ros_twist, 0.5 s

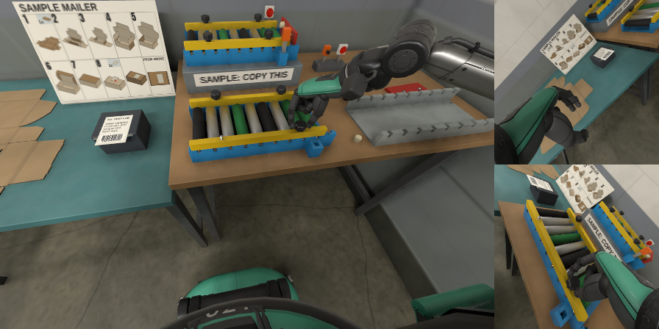R 462 -214 945, 0 0 -100, 82 57 0, 3, tips 0 34 124, 31 60 126, 7 44 69, -10 42 62, -22 41 56. L 274 559 1063, 1 0 -100, -98 19 -1, 46, tips 15 -16 124, 24 -78 126, 7 -77 125, -10 -40 66, -22 -39 59. Base. Head -10 45. Camera 152 -14 1243, 57 -12 -82, -17 -98 3

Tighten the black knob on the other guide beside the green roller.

right_twist: {linear: {x: 0.000, y: 0.000, z: 0.000}, angular: {x: 0.00, y: 0.00, z: 0.00}}
right_gripper: {position: 0.000}
right_thumb: {thumb_x: 0.014, thumb_y: -0.005, thumb_z: -0.003}
right_index: {index_x: -0.010, index_y: 0.005, index_z: -0.001}
right_middle: {middle_x: 0.000, middle_y: 0.000, middle_z: 0.000}
right_ring: {ring_x: 0.000, ring_y: 0.000, ring_z: 0.000}
right_little: {little_x: 0.000, little_y: 0.000, little_z: 0.000}
left_twist: {linear: {x: 0.000, y: 0.000, z: 0.000}, angular: {x: 0.00, y: 0.00, z: 0.00}}
left_gripper: {position: 0.046}
left_thumb: {thumb_x: 0.000, thumb_y: 0.000, thumb_z: 0.000}
left_index: {index_x: 0.000, index_y: 0.000, index_z: 0.000}
left_middle: {middle_x: 0.000, middle_y: 0.000, middle_z: 0.000}
left_ring: {ring_x: 0.000, ring_y: 0.000, ring_z: 0.000}
left_little: {little_x: 0.000, little_y: 0.000, little_z: 0.000}
cmd_vel: {linear: {x: 0.000, y: 0.000}, angular: {z: 0.000}}
head: {pan: 0.00, tilt: 0.00}
